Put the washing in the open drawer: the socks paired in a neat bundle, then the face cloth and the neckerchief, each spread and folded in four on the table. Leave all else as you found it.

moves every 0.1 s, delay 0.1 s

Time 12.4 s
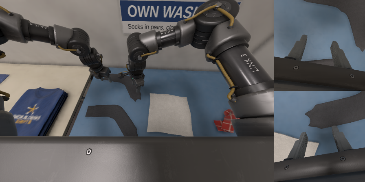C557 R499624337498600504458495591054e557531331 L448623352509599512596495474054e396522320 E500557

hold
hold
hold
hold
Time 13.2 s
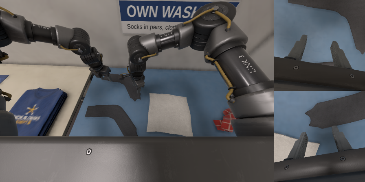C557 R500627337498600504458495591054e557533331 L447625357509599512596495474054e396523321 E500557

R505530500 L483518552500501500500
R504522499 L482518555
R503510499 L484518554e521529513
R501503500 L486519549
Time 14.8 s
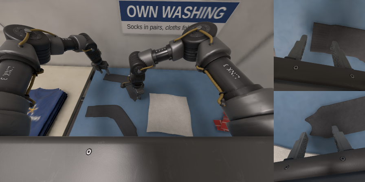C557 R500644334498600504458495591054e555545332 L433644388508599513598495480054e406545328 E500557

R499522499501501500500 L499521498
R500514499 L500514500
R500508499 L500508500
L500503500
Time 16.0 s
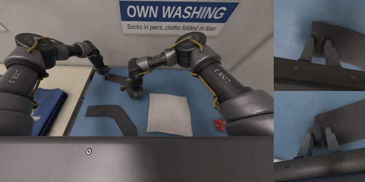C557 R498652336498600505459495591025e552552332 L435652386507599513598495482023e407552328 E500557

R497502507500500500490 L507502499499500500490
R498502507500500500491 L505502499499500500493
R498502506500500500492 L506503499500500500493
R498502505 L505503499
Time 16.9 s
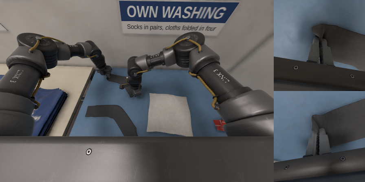C557 R497652339498600505459495591003e551552332 L438652386507599513598495482004e409552329 E500557

R500490499 L499491498
R501478497499499499500 L498479495
R501467492 L497468490499499501500
R501460486499498499500 L497460483499498501500
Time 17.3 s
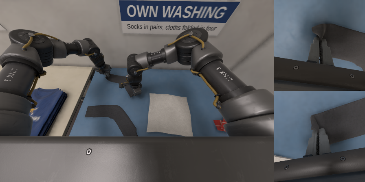C557 R497646338499600504458496591003e551549331 L438646384507599513598495482004e406549327 E500557

R500459481498498499500 L495459476498497501500e480466490
R500461476496497498500 L494461468498497500500
R500465470496496497500e495466495 L493465462497497501500
R500473465496495496500e489466493 L492472455496496501500
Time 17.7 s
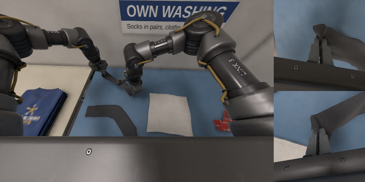C557 R497630330500600501455499589003e552537331 L436630374506599511599496486004e398536324 E500557

R500479461495495496500e487474493 L492478451496495501500
R499485458494495497500e489486495 L492485448496495501500
R499490458494494497500 L493490447496495501500
R500497458494494497500 L494497446496495502500
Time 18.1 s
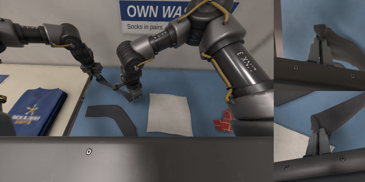C557 R497622315505600496449506586003e548527329 L433622354504600508600497492004e387528317 E500557

R500503458494495497500 L494503446496495502500
R500510457494495497500 L493510446496495502500e485503490
R500514459495495497500 L492514447496495501500e487506491
R499519463495495498500 L492519451496496501500
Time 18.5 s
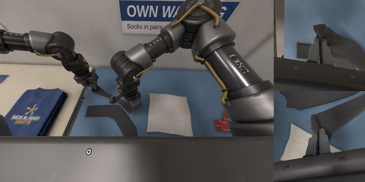C557 R497624298509599489443515581003e542529328 L431624333501600504600499499004e379528311 E500557

R497523467496496498500 L493522458497497501500
R494528473 L492528468498498501500
R493530477 L492531475
R491530479e481534495 L490532478
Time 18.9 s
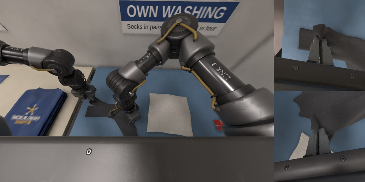C557 R495634285512598485440519578003e533538326 L427633318500600501600500503004e375534310 E500557

R490528479500499500500 L490529478
R491525480 L490526480
R492522483 L492522482
R494516487e492512495 L494516486e491519492
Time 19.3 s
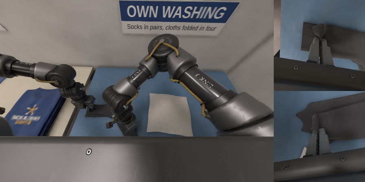C557 R492645277513598485440520577003e525550323 L423645309500600500600500503004e372544307 E500557

R497511491500500500516e493510496 L496511491500500500516e492517492
R500506493 L495506495
R502503494500500500530 L494503498500500500526
R504502494 L493502500
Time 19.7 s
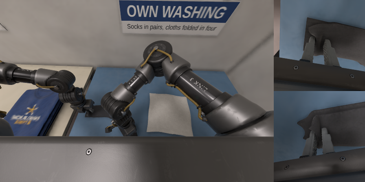C557 R490649273513598485440520577019e521555321 L421649306500600500600500503027e368550304 E500557

R504502495 L494502500
R503502497 L496501500
hold
L500500500
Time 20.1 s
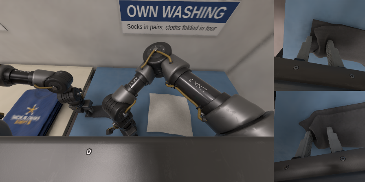C557 R492650272512598485440519578033e521556321 L419650306500600500600500503033e366551302 E500557

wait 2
R504498503 L496499500
R507494506 L492498499
R509484506 L487492499
R510474504 L485485500500500500507
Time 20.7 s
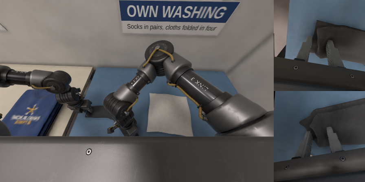C557 R493648273512598485440520577033e523555322 L417649305500600500600500503033e365551300 E500557

R518463506501500501500 L489474505
R528458510 L497466511500501499518
R541460519502500502500 L509462525500502498500
R551467526503500502500 L519464539500503497509e514472514
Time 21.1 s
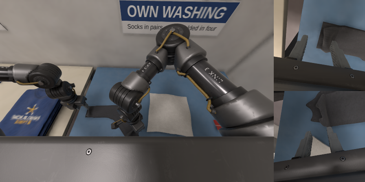C557 R502633276511598486440518578033e531544326 L414638309501600500600499503051e361544295 E500557

R556477534503500503500e567460510 L524468548499504497500
R557486539503500503500e574467505 L525473548499504497500
R561491547504500503500 L519480537500504497500
R567493551504500502500 L513486526
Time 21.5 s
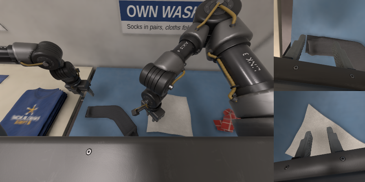C557 R523625290506599491439511578033e556529330 L422626326506600499600494498060e367534302 E500557

R571494547504500502500 L506493513501501498500
R570493539504500502500e599494473 L503497505
R564490531504500503500e586494464 L500499499500500500500
R556488526504500502500e573494462 L499500499
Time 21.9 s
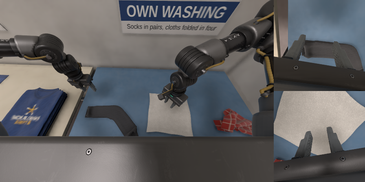C557 R551622308502600496439504579033e597527324 L425623331508600500600492496060e369533304 E500557

R542491517503500501500
R528494510502500501500
R514497505
R504498502
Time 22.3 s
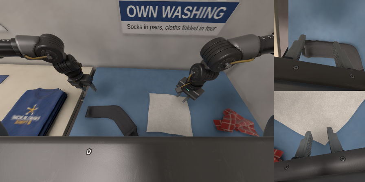C557 R567619315499600500438500579033e621526312 L425624331507600500600493496060e370533305 E500557

hold
hold
hold
B496500503
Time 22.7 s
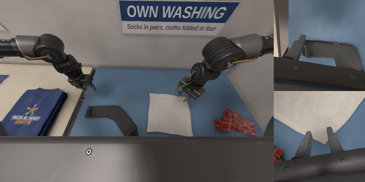C557 R567618315500600500439500579033e623526310 L425624331507600500600493496060e370533305 E500557

B483500510
B468499519
B459499524
B460499522
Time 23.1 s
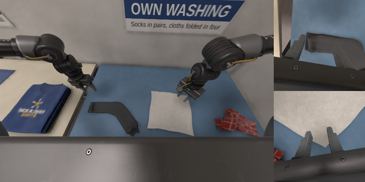C557 R567619314500600499439500579033e623525310 L425624331507600499600493496060e371532307 E500557

B469500516
R502502504500500500500 B486500507
hold
hold
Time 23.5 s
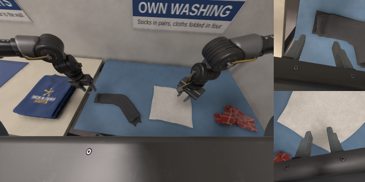C557 R567618315500600501439499579033e623526312 L425623332507600500600493496060e370533306 E500557

hold
hold
hold
hold
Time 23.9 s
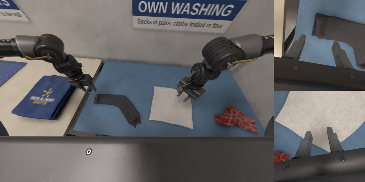C557 R567618315500600500439500579033e623526311 L425624332507600500600493496060e370533305 E500557

L501501502
R500501501
hold
hold
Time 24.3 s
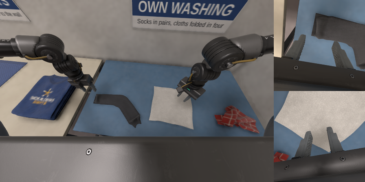C557 R567619315500600500439500579033e622525310 L425624331507600500600493496060e370533304 E500557

L500506499
L500514500
L500524501
L500530501
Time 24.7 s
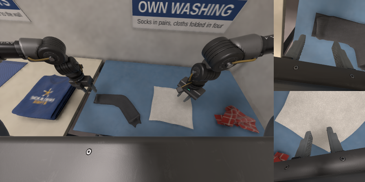C557 R567619315500600500439500579033e622525311 L425627331507600500600493496060e370534305 E500557

L500527500
L500520499
L501510500
hold
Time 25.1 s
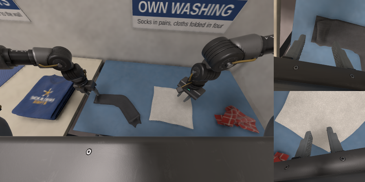C557 R567618315500600500439500579033e623525311 L425637331507600499600493496060e371541307 E500557

hold
hold
L500507500500501500500
L501515500
L503525500500503500500
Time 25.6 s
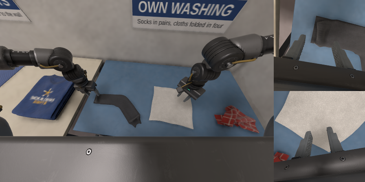C557 R567618315500600500439500579033e622526311 L425638332507600500600493495060e371542307 E500557

L503529500
L502526500500502500500e505513504
L501519500
L501511500501501499500
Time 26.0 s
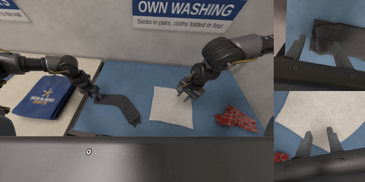C557 R567619315500600500439500579033e622525311 L426649331507600499599493493060e374549309 E500557

L500507499
L500503500
L500502500500500500493
L502502500
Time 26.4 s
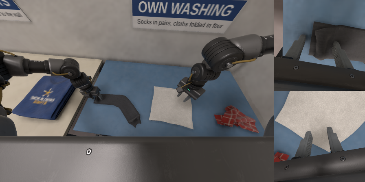C557 R567619315500600500439500579033e622526311 L426652332508600500599492492060e374551310 E500557

L505502500500500500479
L508501499
L508501499500500500486
L508501499
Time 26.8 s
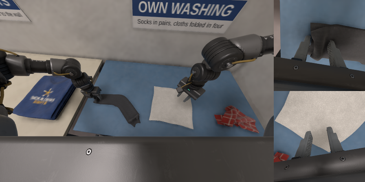C557 R567619315500600500439500579033e623526311 L428652332507600500599493492039e375551311 E500557

L507502499500500500490
L507502499500500500490
L506502499500500500492
L507502499499500500492
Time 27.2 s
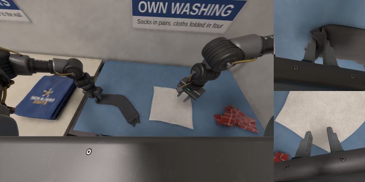C557 R567619315500600500439500579033e622526311 L431652331508600500599493492015e377551312 E500557

L506503499
L504503499
L502502499500500500500
hold
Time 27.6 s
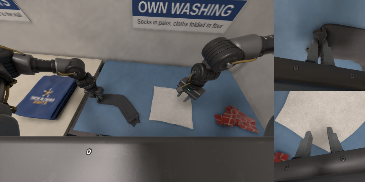C557 R567619315500600500439500579033e622526311 L433652331508600499599492492007e378551314 E500557

hold
L502497498500501501500
L505491496500502502500
L510481494500504503500
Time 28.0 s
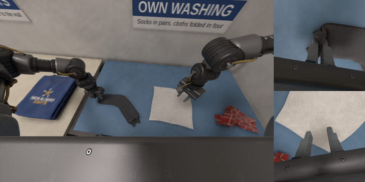C557 R567619315500600500439500579033e623526311 L434651331507600500599493491007e379551314 E500557

L514472492501505503500
L517466489501507504500
L519464487500508504500e521470512
L524464485500510503500
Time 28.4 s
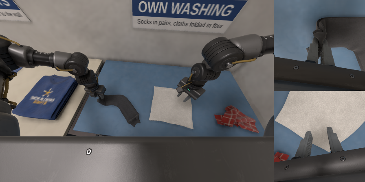C557 R567619315500600500439500579033e622526311 L439640327502600501598498483007e383544317 E500557

L530464482500512502500
L537468478500515501500
L540474476499517501500
L544482474499518500500
